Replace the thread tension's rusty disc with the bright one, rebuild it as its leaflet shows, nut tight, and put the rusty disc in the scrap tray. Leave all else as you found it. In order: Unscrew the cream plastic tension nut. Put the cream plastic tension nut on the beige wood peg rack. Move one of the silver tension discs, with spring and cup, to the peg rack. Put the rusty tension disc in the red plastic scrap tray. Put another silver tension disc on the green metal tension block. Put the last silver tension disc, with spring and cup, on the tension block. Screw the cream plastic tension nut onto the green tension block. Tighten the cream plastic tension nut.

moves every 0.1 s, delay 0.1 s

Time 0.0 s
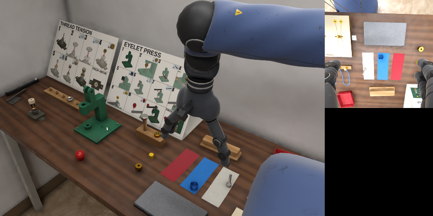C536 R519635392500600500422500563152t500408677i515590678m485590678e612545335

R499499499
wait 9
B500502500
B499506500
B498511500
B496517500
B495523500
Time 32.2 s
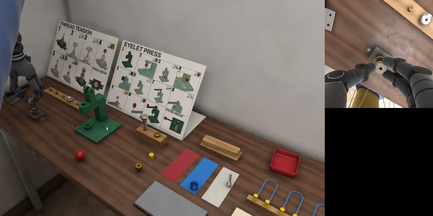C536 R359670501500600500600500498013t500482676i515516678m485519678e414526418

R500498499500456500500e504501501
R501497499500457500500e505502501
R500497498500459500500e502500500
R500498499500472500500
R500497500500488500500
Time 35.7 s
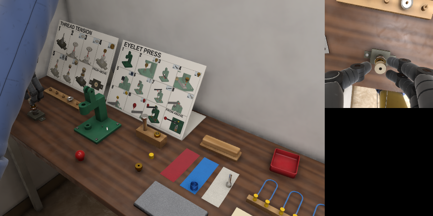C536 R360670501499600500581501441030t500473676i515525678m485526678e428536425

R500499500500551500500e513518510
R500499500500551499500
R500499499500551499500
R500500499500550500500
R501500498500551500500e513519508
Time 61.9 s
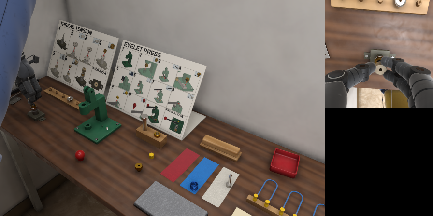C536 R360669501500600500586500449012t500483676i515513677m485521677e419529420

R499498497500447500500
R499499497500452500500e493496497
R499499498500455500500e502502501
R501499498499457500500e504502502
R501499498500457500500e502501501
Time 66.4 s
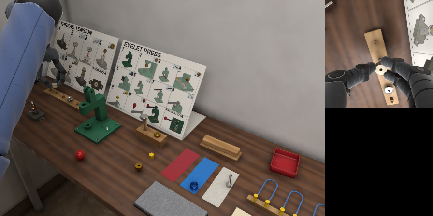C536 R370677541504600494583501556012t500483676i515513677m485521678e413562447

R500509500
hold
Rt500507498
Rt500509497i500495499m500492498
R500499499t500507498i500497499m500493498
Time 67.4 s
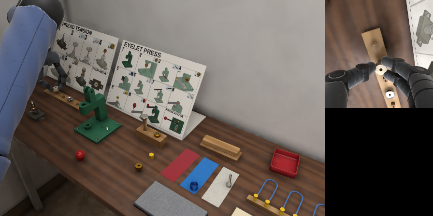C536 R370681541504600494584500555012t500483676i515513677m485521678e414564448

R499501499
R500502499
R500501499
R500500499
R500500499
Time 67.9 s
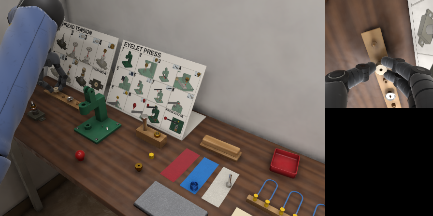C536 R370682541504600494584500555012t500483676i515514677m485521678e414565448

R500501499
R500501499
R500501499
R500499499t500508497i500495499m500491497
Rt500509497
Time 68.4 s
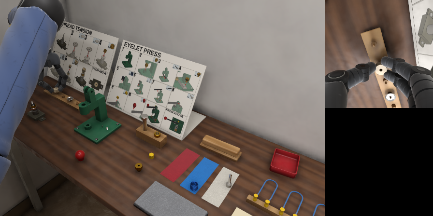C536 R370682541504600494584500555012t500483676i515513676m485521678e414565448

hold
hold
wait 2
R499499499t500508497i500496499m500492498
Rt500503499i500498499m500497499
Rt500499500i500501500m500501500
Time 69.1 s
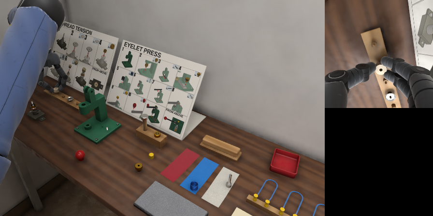C536 R370682541504600494584500555012t500483676i515513677m485521678e414565448

Rt500498500i500502500m500502500
Rt500497500i500503500m500503500
Rt500496500i500505500m500504500
Rt500489500i500513501m500510500
Rt500491500i500513501m500508500
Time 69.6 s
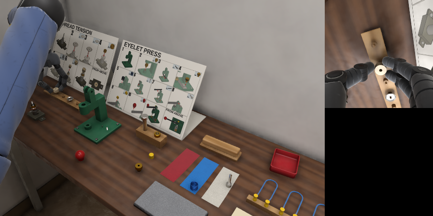C536 R370682541504600494584500555020t500479677i515517677m485525678e414565448

Ri500509501m500504500
Rm500498500
hold
hold
hold
R500496498
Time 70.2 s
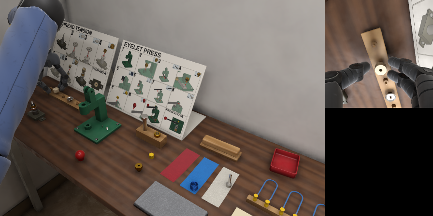C536 R370682541504600494584500555035t500471677i515528678m485529678e414565448

R500492498
R500486499
R500482499
R500486499
R500493499
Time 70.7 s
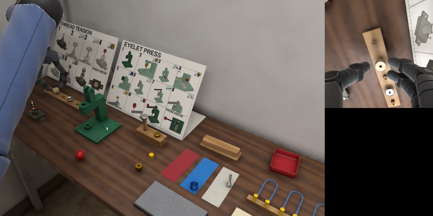C536 R370678541504600494584500555035t500471677i515528678m485529678e413562447

hold
hold
hold
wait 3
R499491496500499500500
R498482493501498500500
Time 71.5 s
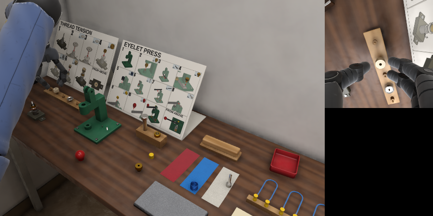C536 R370676541504600494584500555035t500471677i515528678m485529678e413561447

R497478489501498501500
R496479484501498501500
R495480478501497501500
R494482472501497501500
R493486467500497501500
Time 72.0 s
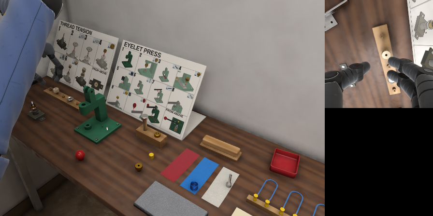C536 R368667534504600496581499558035t500471677i515528678m485529678e417553441

R492489464500496501500
R491494463501496501500
R491497463501496502500
R490500464500496502500
R490503467500497501500
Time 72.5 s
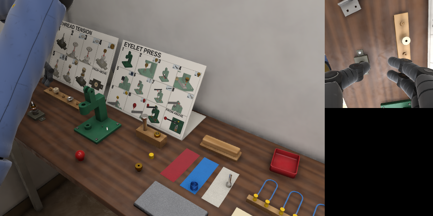C536 R364662516502600499577499564035t500471677i515528678m485529678e430546432

R491508471500497501500
R492512476500497501500
R495514482500498501500
R496514487500498501500
R498508493
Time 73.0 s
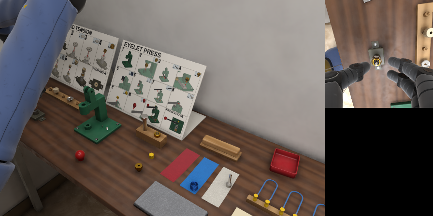C536 R360667502501600500574499568035t500471677i515528678m485529678e437547430

R499502497
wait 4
R499499500
hold
R499500500
hold
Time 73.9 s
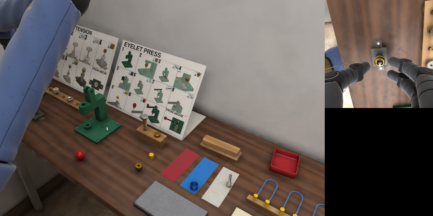C536 R360670500500600500573500569035t500471677i515528678m485529678e438548430

hold
hold
R499500500
R499502500
R499504499
R499505499
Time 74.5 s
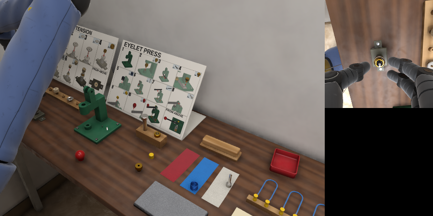C536 R360671500500600500573500569035t500471677i515528678m485529678e438548431

R499505499
R499505499
R499505499
R499505500
R499505500
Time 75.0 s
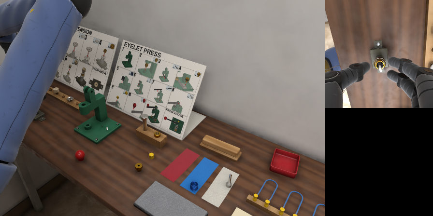C536 R360674500500600500573500569035t500471677i515528678m485529678e439550432

R499505499
R499505499
R499504499
R499504500500501501500
R499505500
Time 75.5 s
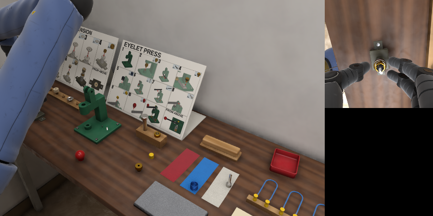C536 R359677500500600500573500568035t500471677i515528678m485529678e439552433

R499505499500500500500
R499503499
hold
hold
Rt500502500i500498500m500499500
Rt500505500i500495500m500495500
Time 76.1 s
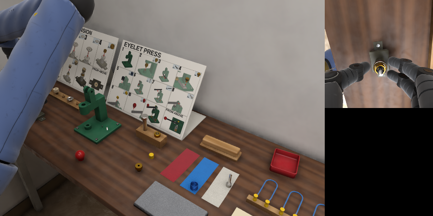C536 R359679500499600500573501568035t500471677i515528678m485529678e439553434

Rt500505500
Rt500505500i500495500m500495500
Rt500505500i500495500m500495500
Rt500505500i500495500m500495500
Rt500505500i500495500m500495500
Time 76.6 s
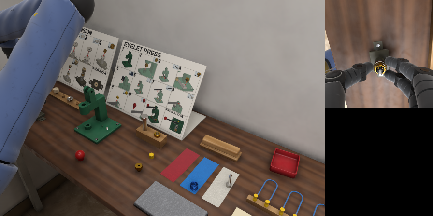C536 R359679500499600500573501568022t500478677i515521678m485522678e439553434

Rt500502499i500499499m500499499
Rt500505498i500497499m500497499
Rt500508497i500495498m500495498
Rt500508497i500494498
Rt500508497i500493498m500494498
Rm500493498
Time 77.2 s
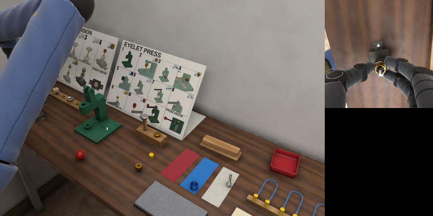C536 R359679500499600500573501568019t500479677i515520678m485521678e439553434

hold
hold
hold
hold
R499497499
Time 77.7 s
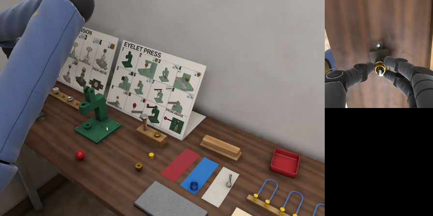C536 R359679500499600500573501568018t500480676i515519678m485521678e439553434

R499496499
R500495499
R500495499
R499494499t500505499i500496499
R499493499
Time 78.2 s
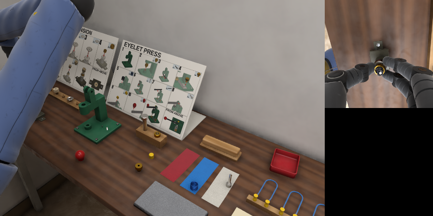C536 R359678500499600500573501568012t500483675i515517677m485518677e439553433

R499492499m500496499
R499500499i500494498m500495499
hold
Rt500504499i500494498m500494498
hold
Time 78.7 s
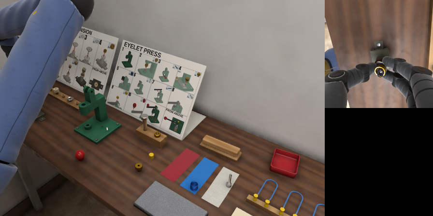C536 R359677500499600500573501568010t500485675i515516677m485518678e439552433

hold
Ri500496499
Rt500502499i500498499m500497499
Rt500501500i500499500m500499500
Rt500499500i500501500m500501500
Rt500497500i500503500m500503500
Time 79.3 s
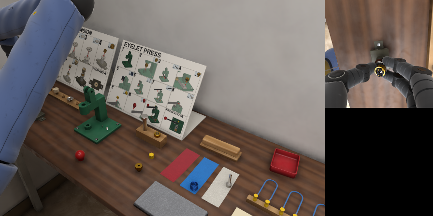C536 R359676500499600500573501568010t500484675i515516677m485518678e439552433

Rt500496500i500504500m500504500
Rt500491500i500508500m500508500
Rt500490501i500508500m500506500
Rt500491501
Rt500496501m500502500
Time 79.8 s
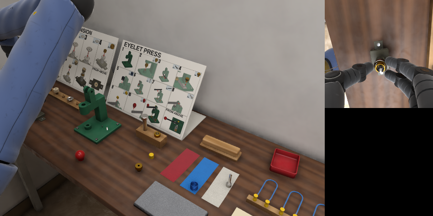C536 R359677500499600500573501568026t500476676i515523678m485525678e439552433

hold
R499499500
R499500500
R500501500
R500502500
R499502500
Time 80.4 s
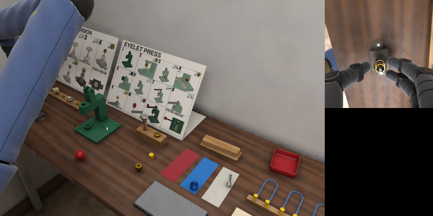C536 R360677500499600500573501568032t500472676i515526678m485526678e439552433

R499503499
R499503499
R499503499
R499502499
hold
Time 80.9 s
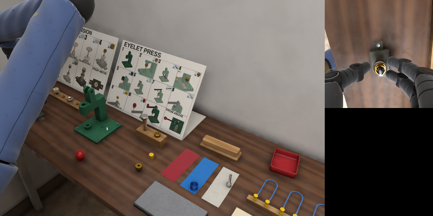C536 R359679500499600500573501568032t500472676i515526678m485526678e439553434

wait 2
Rt500505500i500496500m500496500
R500500500
Rt500505500m500496500
Rt500505500i500496500m500496500
Rt500505500i500496500m500496500
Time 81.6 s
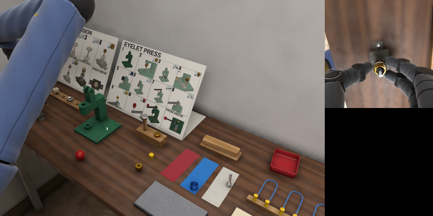C536 R360680500499600500573501568024t500476676i515523678m485523678e440554434

Rt500501500m500496500
Rt500501500i500501500m500499500
Rt500503498i500499499m500498499
Rm500499499
Rt500504499i500498500m500498499
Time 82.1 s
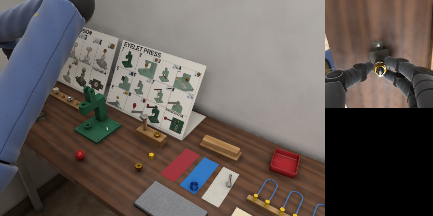C536 R360680500499600500573501568021t500478677i515521678m485521678e440554434

hold
hold
hold
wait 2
R500498499
R500497499
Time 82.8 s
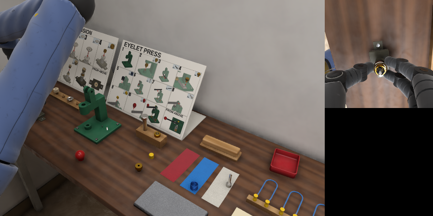C536 R359680500499600500573501568020t500479677i515521678m485521678e439554434

R499497500
R499497500
R499497499
R499497499
R499497500
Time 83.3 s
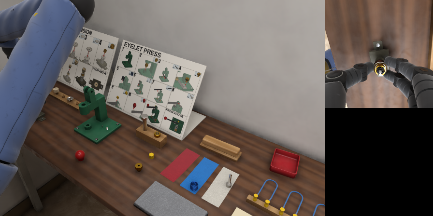C536 R360679500499600500573501568019t500479677i515521678m485521678e439553434

R499497500
R499497500
hold
hold
hold
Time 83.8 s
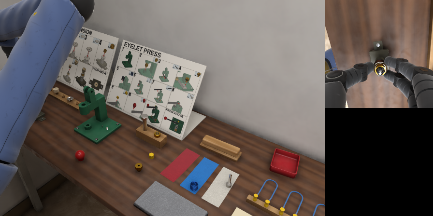C536 R359678500499600500573501568019t500479677i515521678m485521678e439553433

R499498500
R500497500
R500495500
R499494499
R499494499
R499494499
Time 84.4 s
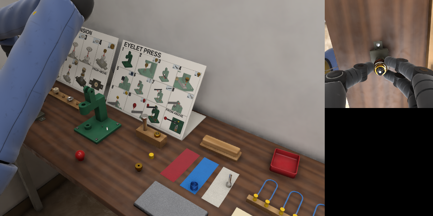C536 R359676500499600500573501568019t500479677i515521678m485521678e439552433

R499493500i500498499m500498500
R499493500
R500493499
R500494499t500503499
R500494499
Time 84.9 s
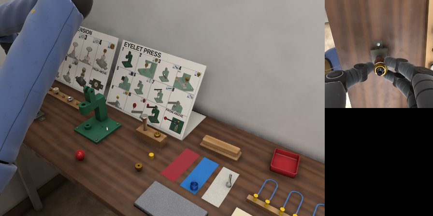C536 R359673500499600500573501568018t500479677i515520677m485520678e439550432

R499494500
R499493500t500503499m500498499
R499494499
R500494499i500499500
R500495499
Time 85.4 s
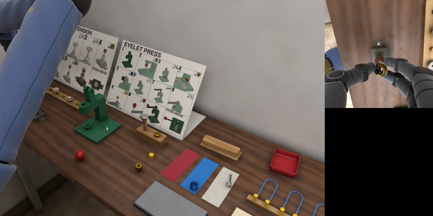C536 R359671500499600500573501568014t500482676i515519677m485518677e439549431

R499495500
hold
hold
hold
R499499499498500502500
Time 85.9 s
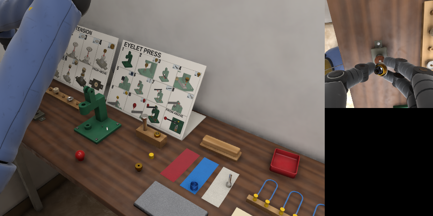C536 R359669500499600500573501568014t500482676i515519677m485518677e439548430

R500499499496500504500
R501499500495500506500
R501498501495500507500
R500498500494500509500
R499499500493500509500
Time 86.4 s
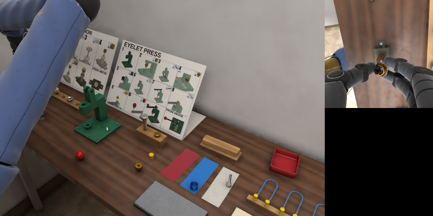C536 R360669500490599492573513568014t500482676i515519677m485518677e444552431

R500500501493500510500
R500499501492500510500
R501500500492500510500
R500499501492500510500
R500499500493500510500
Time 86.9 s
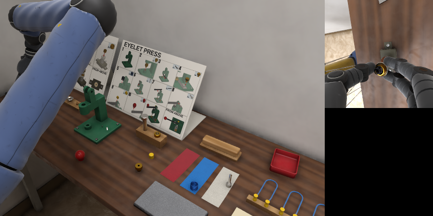C536 R360669500472594479568535564014t500482676i515519677m485518677e453561432

R499500500493500509500
R499500500493500509500
R499500501494500508500
R500500501495500507500
R499500500496500505500
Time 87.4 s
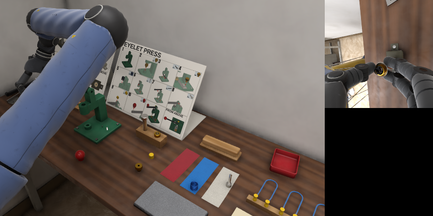C536 R359669500458585468561553559014t500482676i515519677m485518677e459571434

hold
R499499499499500501500
hold
hold
R499500500
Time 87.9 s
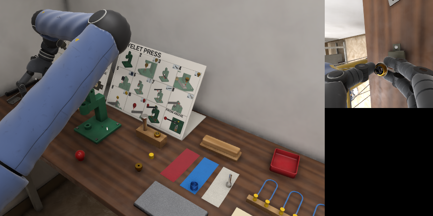C536 R359669500455582465559557558014t500482676i515519677m485518677e461574435

R499501500
R499503499
R499504499
R499503499
R499503500
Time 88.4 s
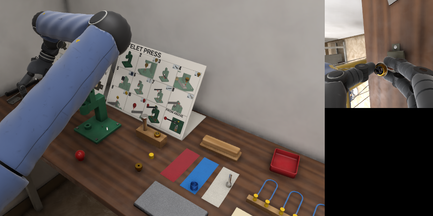C536 R359671500455582465559557557014t500482676i515519677m485518677e461575435

R499502500
R499502499
hold
hold
hold
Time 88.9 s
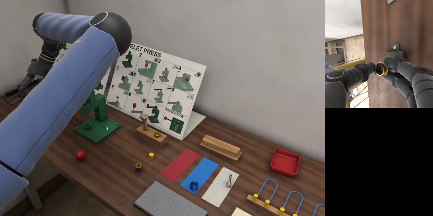C536 R359672500455582465559557557014t500482676i515519677m485518677e461576435

R499499500
R500499501
R500500501
R499501500
hold
hold
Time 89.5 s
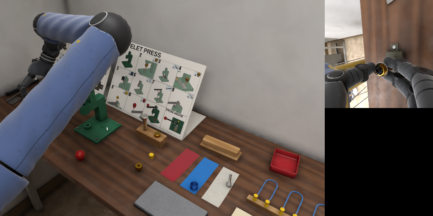C536 R360672500455582465559557558014t500482676i515518677m485518677e461576435

hold
hold
R499500500
hold
R499501499
hold
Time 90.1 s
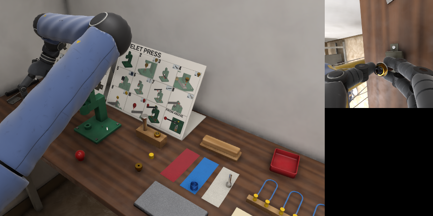C536 R360673500455582465559557557014t500482676i515518677m485518677e461576435

R499500500
hold
Rt500499501i500499501m500499501
Rt500501500i500500501m500500501
Ri500499500
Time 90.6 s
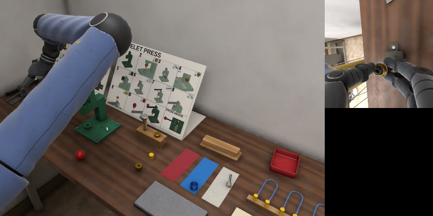C536 R360673500455582465559557557014t500482676i515518678m485518678e461576436

Rt500499500i500499500
hold
Rt500498501
hold
hold
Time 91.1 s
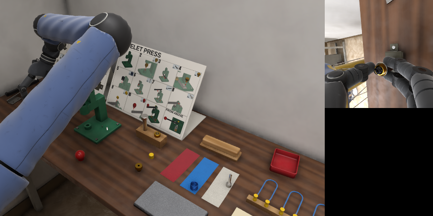C536 R360673500455582465559557558015t500481677i515518678m485518678e461576436

hold
hold
hold
hold
hold
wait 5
